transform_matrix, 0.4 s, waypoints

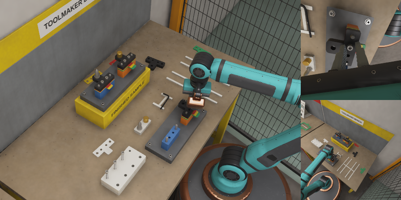R 324 9 110, 0 0 -100, -96 -28 0, 21. Camera 147 1043 1292, 22 -62 -76, -91 -41 7
matrix: 0.284 -0.959 -0.001 0.324 -0.959 -0.284 -0.002 0.009 0.001 0.002 -1.000 0.110; gripper: 0.021

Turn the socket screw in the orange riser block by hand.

matrix: 0.591 -0.807 0.002 0.324 -0.807 -0.591 0.000 0.008 0.001 -0.001 -1.000 0.112
